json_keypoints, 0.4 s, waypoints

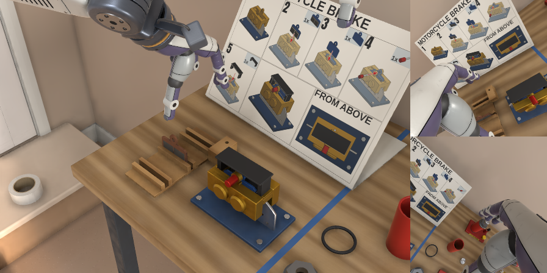R 622 -66 1319, 0 0 -100, 100 0 0, 96, tips 15 -12 123, 21 106 124, 4 106 125, -13 107 122, -28 104 102. L 577 165 1104, -1 -1 -100, -100 0 1, 96, tips 15 12 123, 24 -104 125, 6 -106 125, -10 -40 66, -21 -39 60. Camera 131 -275 1554, 55 52 -65, 68 -74 -2
{"right": {"points": [621.6, -65.5, 1439.1, 563.6, -65.5, 1319.1, 679.6, -65.6, 1319.1], "thumb": [14.9, -11.9, 123.1], "index": [21.1, 105.6, 124.2], "middle": [3.9, 106.2, 125.3], "ring": [-12.6, 106.7, 121.6], "little": [-28.1, 104.4, 102.2]}, "left": {"points": [577.7, 165.9, 1224.0, 519.0, 164.9, 1104.4, 635.0, 165.4, 1103.7], "thumb": [14.9, 11.9, 122.6], "index": [23.7, -104.4, 124.8], "middle": [6.4, -106.1, 125.2], "ring": [-9.9, -40.2, 65.9], "little": [-21.0, -38.7, 59.9]}}

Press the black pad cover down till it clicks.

{"done": true}
